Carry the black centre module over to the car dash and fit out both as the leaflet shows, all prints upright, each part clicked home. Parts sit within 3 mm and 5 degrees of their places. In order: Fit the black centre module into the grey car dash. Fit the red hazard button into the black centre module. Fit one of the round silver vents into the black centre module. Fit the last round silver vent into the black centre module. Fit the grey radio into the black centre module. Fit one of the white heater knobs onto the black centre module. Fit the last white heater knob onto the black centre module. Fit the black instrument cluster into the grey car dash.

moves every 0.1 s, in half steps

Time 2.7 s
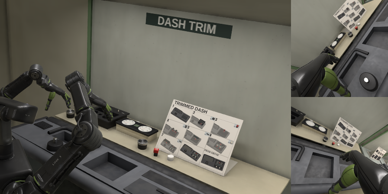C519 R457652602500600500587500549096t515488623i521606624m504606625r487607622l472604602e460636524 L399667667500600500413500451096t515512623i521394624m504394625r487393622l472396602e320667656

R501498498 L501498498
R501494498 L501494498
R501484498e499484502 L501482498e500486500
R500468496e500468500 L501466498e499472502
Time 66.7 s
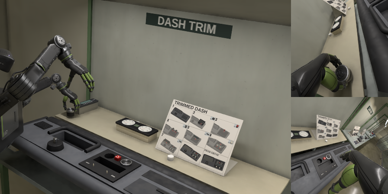C519 R434624628500600500599500487096t515488623i521606624m504606625r487607622l472604602e389607564 L395709770500600500401500512051t515487625i524420625m506421625r490459558l478460553e310689743

L528438448499494502500r500499498l500499498e518484515
L542446426500492500500
L553464413500490500500
L556482406500490500500r499498499
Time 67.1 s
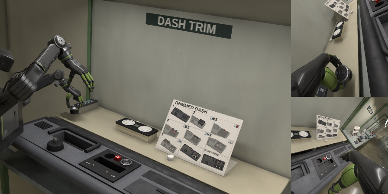C519 R434624628500600500599500487096t515488623i521606624m504606625r487607622l472604602e389607563 L404699754500600500400500506051t515486625i524420625m506421625r490458556l478459551e314685746

L557492404500490500500e535486519
L554496405498490499500e546484521
L554494405498490499500e550474525
L552496406500490500500e559468526
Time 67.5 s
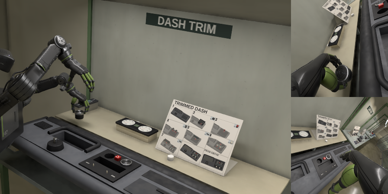C519 R434624628500600500599500487096t515488623i521606624m504606625r487607622l472604602e389607564 L417699733499600500400499498051t515486625i524420625m506421625r489457556l478459551e324680751

L553496409501488498500
L555496407499488497500
L554496405498490499500
L552498404500490500500
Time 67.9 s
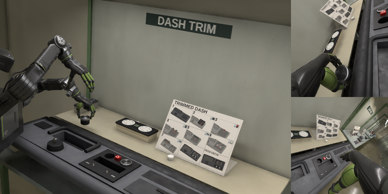C519 R434624628500600500599500487096t515488623i521606624m504606625r487607622l472604602e389607564 L429699713500600500400500490051t515487625i524420625m506421625r489457556l478459551e342669756

L551500402500488500500
L554500400498488499500
L553498402498490499500
L551498404500490500500e622440451
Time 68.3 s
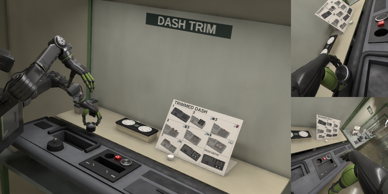C519 R435624628500600500599500487096t515488623i521606624m504606625r487607622l472604602e389607564 L441699692499600500402499482051t515487625i524420625m506421625r489457556l478459551e370656752

L552496404501488498500
L553496402499488497500
L552496400498490499500
L554496400500490500500
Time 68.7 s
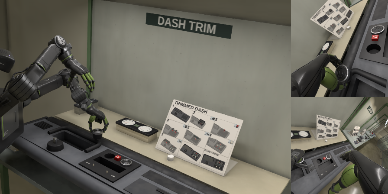C519 R435624628500600500599500487096t515488623i521606624m504606625r487607622l472604602e389607564 L453699671499600500403499474051t515487625i524420625m506421625r489457556l478459551e395646737

L554498400501490498500e584472405
L553500402501490498500
L552498404501490498500
L552498404498490499500
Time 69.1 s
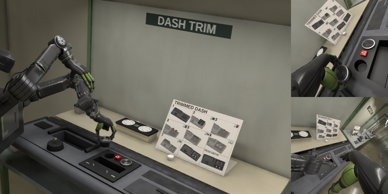C519 R434624628500600500599500487096t515488623i521606624m504606625r487607622l472604602e389607564 L465700650499600501406500467051t515487625i524420625m506421625r489457556l478459551e412641715

L550498405498490499500
L538508425501492498500e534504414
L519524460501496498500e517508453
L504526489
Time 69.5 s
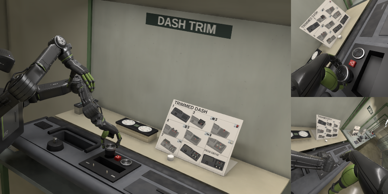C519 R435624628500600500599500487096t515488623i521606624m504606625r487607622l472604602e389607564 L472704637499600500408499462051t515487625i524420625m506421625r489457556l478459551e419642698

hold
hold
hold
hold
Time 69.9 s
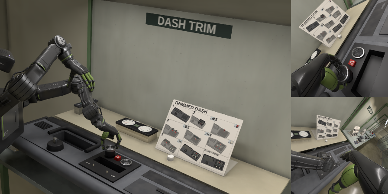C519 R434624628500600500599500487096t515488623i521606624m504606625r487607622l472604602e389607564 L472704637500600500408500462051t515487625i524420625m506421625r489457556l478459551e419643697

hold
hold
L496498500
hold
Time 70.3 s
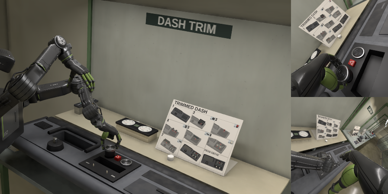C519 R435624628500600500599500487096t515488623i521606624m504606625r487607622l472604602e389607564 L472704637500600500407500462051t515487625i524420625m506421625r489457556l478459551e419643698

hold
hold
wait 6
L496502500500498500500
L497506501
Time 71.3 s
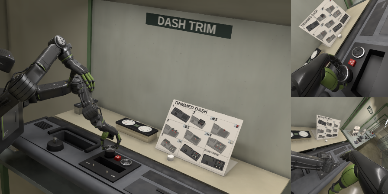C519 R434624628500600500599500487096t515488623i521606624m504606625r487607622l472604602e389607564 L472705637500600500408500461051t515487625i524420625m506421625r489457556l478459551e419644698

L497506501
L498506499
L498508499
L498508499
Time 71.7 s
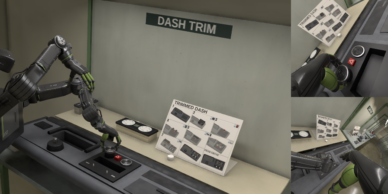C519 R434624628500600500599500487096t515488623i521606624m504606625r487607622l472604602e389607564 L472707638500600500408500461051t515487625i524420625m506421625r489457556l478459551e420645698

L496506499
L496506499
L498506499
L498508499
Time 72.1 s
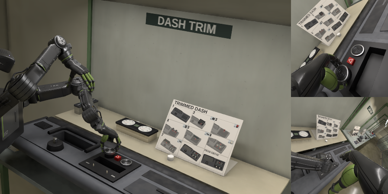C519 R434624628500600500599500487096t515488623i521606624m504606625r487607622l472604602e389607564 L472709638500600500408500461051t515487625i524420625m506421625r489457556l478459551e420646698

L498508499
L498508499i497517498
L499506497
L499506497
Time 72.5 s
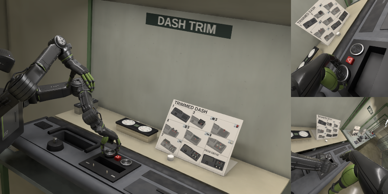C519 R434624628500600500599500487096t515488623i521606624m504606625r487607622l472604602e389607564 L472711638500600500408500461051t516487625i523420626m506421625r489457556l478459551e420647698

L498506499
L496506499
L496506499
L496506499
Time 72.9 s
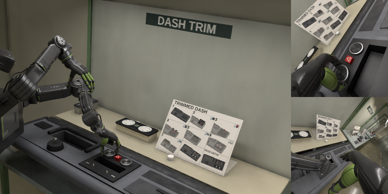C519 R434624628500600500599500487096t515488623i521606624m504606625r487607622l472604602e389607564 L472713638500600500408500461051t516487625i523420626m506421625r489457556l478459551e420648698

L498506499
L498506499
L496506499
L496506499
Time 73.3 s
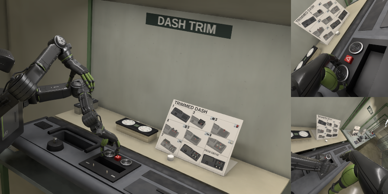C519 R434624628500600500599500487096t515488623i521606624m504606625r487607622l472604602e389607564 L472714638500600500408500461051t516487625i523420626m506421625r489457556l478459551e420649698

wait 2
L496502499t501475495i499513498m501513497
L496500499t500490499i500505500m500505499
Lt500501500i500499500m500499500
L496498499t500503500i500497500m500497500
L496496499t500504500i499495500m500495500
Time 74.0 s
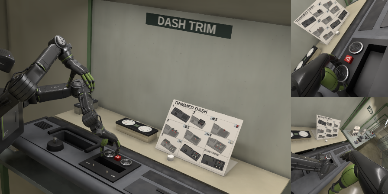C519 R435624628500600500599500487096t515488623i521606624m504606625r487607622l472604602e389607564 L472714638500600500408500461055t516489625i524418626m506419625r489457556l478459551e421649698

L497488501t500511500i500488500m500488500r500501502l500501501
L496464505t499509500m500490500r500502506l501502505
L493440514501504498500t499505500i500495500m500495500r500502504l500501504e489468519
L483430541503508499500i500501500r501503504l500501503e476460547
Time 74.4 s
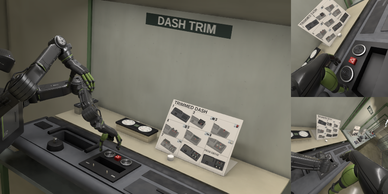C519 R435624628500600500599500487096t515488623i521606624m504606625r487607622l472604602e389607564 L471706640500600500407501463075t515498625i523408626m506409625r490459560l478460555e419645700

L471434568502512501500t500499500r501502504l500500502e463468576
L466456587502516501500e452484595
L464480598504518500500r500500502l501500502e444500601
L462494603504520500500r500500502e431510605
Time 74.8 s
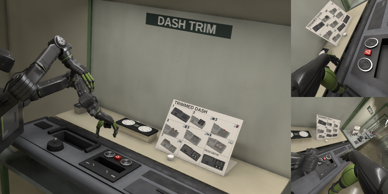C519 R434624628500600500599500487096t515488623i521606624m504606625r487607622l472604602e389607564 L464698660501600503403502475074t515498625i523409626m506409625r491461564l478461557e409641719

L461496605504520501500l500500502
L463496606504518501500r500499501l500500502
L464498604504518500500
L464498602503518499500
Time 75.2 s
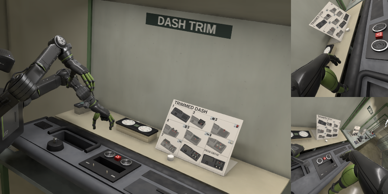C519 R434624628500600500599500487096t515488623i521606624m504606625r487607622l472604602e389607564 L456698684502600505401502489073t515498625i523409626m506409625r491460566l478461559e390647741

L463498599503518499500
L461496601504520500500
L458496602504520501500t500501500i500498500
L460498602504518501500t500496500i500501500m500503500
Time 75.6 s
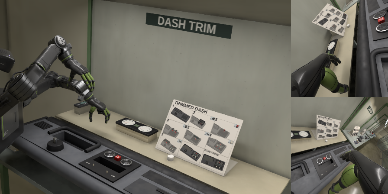C519 R434624628500600500599500487096t515488623i521606624m504606625r487607622l472604602e389607564 L449698703503600506400502502074t515498625i523409626m506409625r491460566l478461559e367657753

L461500601504518500500t500499500m501500500
L460500602504520500500t500493500i500502500m500503500
L461500607504520500500t500501500i500500499m500499500e418548504
L461498607504520500500e428544499
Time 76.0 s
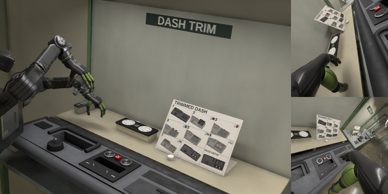C519 R434624628500600500599500487096t515488623i521606624m504606625r487607622l472604602e389607564 L440698730504600508402503518069t515494625i523410625m506411625r491460566l478461559e347667756

L462498603504520500500i500499500e442536496
L462498603504518500500e453532493
L463496601504518500500e466524494
L464496604504520500500e476514495
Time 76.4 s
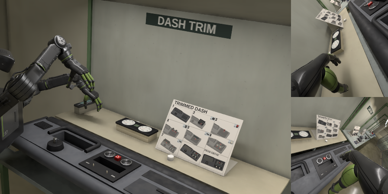C519 R434624628500600500599500487096t515488623i521606624m504606625r487607622l472604602e389607564 L431698753506599510405503532072t515496625i523409626m506410625r491460566l478461559e336674755

L463498606504520500500e492512497
L462496608504520500500
L462498603506520502500
L460498602506520500500
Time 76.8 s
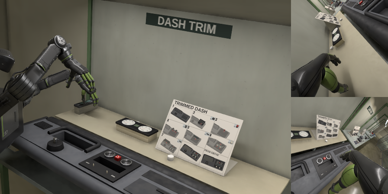C519 R434624628500600500599500487096t515488623i521606624m504606625r487607622l472604602e389608564 L424698774508599511410502544072t515496625i523409626m506410625r491460566l478461559e336675755

L460496602504518500500
L464496602504518500500
L468498597506518500500t500501500i500499500
L475498578506514502500t500496500i500502500m500503500
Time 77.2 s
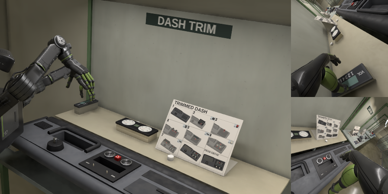C519 R434624628500600500599500487096t515488623i521606624m504606625r487607622l472604602e389608564 L416698798511599512418502557072t515497625i523409626m506410625r491460566l478461559e343670756

L482496553504510501500t500501500i500499500m500500499
L490496526t500496500i500502500m500502500
Lt500502500i500500499m500498500
hold
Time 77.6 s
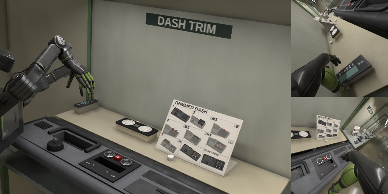C519 R434624628500600500599500487096t515488623i521606624m504606625r487607622l472604602e389608563 L414698804511599513420501560069t515495625i523410625m506411625r491460566l478461559e350665756

Li500499500
hold
hold
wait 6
L500508494500502500500
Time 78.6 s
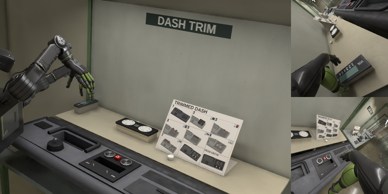C519 R434624628500600500599500487096t515488623i521606624m504606625r487607622l472604602e389608564 L414698804511599513420501560072t515497625i523409625m506410625r491460566l478461559e350665756

L502522490
L500534489
L499538491
L498530493
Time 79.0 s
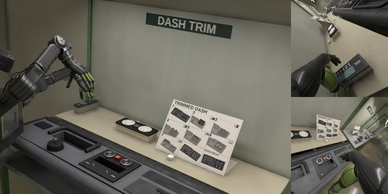C519 R434624628500600500599500487096t515488623i521606624m504606625r487607622l472604602e389608564 L415705802510599513420500561072t515497625i523409625m506410625r491460566l478461559e347667756

L500518496
hold
L499500497502500501500
hold
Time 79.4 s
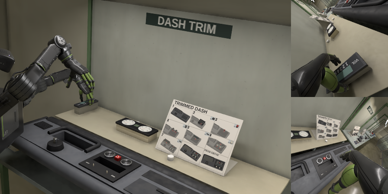C519 R434624628500600500599500487096t515488623i521606624m504606625r487607622l472604602e389608564 L415708802510599514420500561072t515497625i523409625m506410625r491460566l478461559e346668756

hold
L499500497
L499502497t500496500i500506500m500506500e505508498
Lt500490500i500512500m500512500
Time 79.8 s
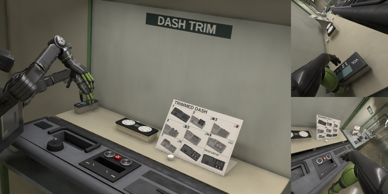C519 R434624628500600500599500487096t515488623i521606624m504606625r487607622l472604602e389608564 L415709802510599514420500561070t515496625i523411625m506411625r491460566l478461559e346669756

Lt500490500i500512500m500512500
Lt500491500i500512500m500512500
Lt500491500i500507500m500505500
Lt500496499i500502499m500502499
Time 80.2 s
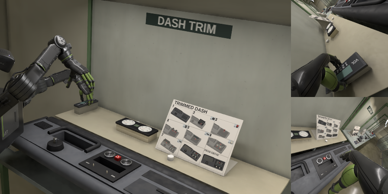C519 R434624628500600500599500487096t515488623i521606624m504606625r487607622l472604602e389608564 L415709802510599514420500561050t515488625i524423626m506423626r491460566l478461559e346669756

Lt501481497i499508498m500508497r499500498l501500498
Lt502467492i499515497m500515495r500500497
Lt503464491i498517497m499517495r500500497l501500497
Lt503462490i498521496m499520495r500500497
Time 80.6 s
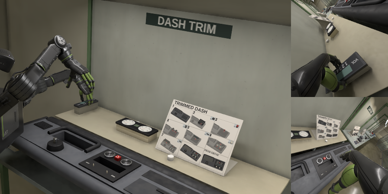C519 R434624628500600500599500487096t515488623i521606624m504606625r487607622l472604602e389608564 L415709802510599514420500561048t515486624i523423625m506423625r490460563l479461557e346669756

Lm499520494r500500497l500500498
Lr500500497l500500498
Lt503462489r500500497l500500498
L499494497
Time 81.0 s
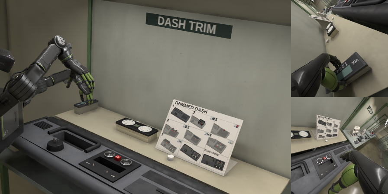C519 R434624628500600500599500487096t515488623i521606624m504606625r487607622l472604602e389608563 L415709802510599514420500561048t515486625i523424625m506424625r491460559l479460554e346669756

L500480496r500499498l500499498
L502460490501502498500
L506438472501506498500
L511424453501512498500r499499499l500499499
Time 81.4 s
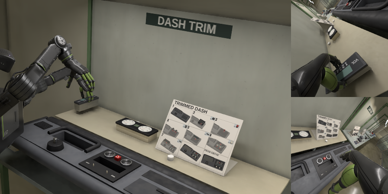C519 R434624628500600500599500487096t515488623i521606624m504606625r487607622l472604602e389608563 L416700799511598514422500563048t515486625i523424625m506424625r491459558l479459552e346669756

L518432428503518499500
L526454407503522499500
L529476398500524500500r500499499l500499499
L531488394500524500500
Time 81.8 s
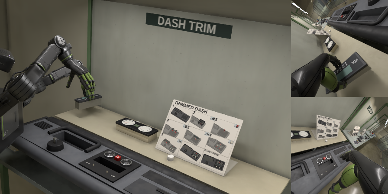C519 R434624628500600500599500487096t515488623i521606624m504606625r487607622l472604602e389608563 L421692782514598514432499574048t515486625i523424625m506424625r490458557l478458552e344669756

L529494393501526498500
L527496393501526498500e501508498
L528498391501526498500
L530496390501526498500
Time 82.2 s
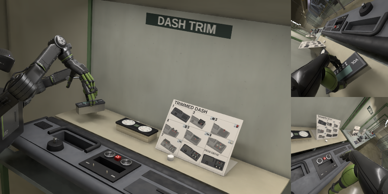C519 R434624628500600500599500487096t515488623i521606624m504606625r487607622l472604602e389607563 L429692756517598512450498586048t515486625i523424625m506424625r490458556l478458551e344670756

L532496390501526498500
L532496390501526498500
L531496392501526498500
L531496394501526498500
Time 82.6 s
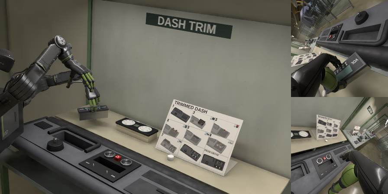C519 R435624628500600500599500487096t515488623i521606624m504606625r487607622l472604602e389607563 L436693733520598510468497595048t515486625i523424625m506424625r490458556l478458551e350666756

L531494394501524496500
L531492392501524496500
L531492392501526498500
L531494394501526498500
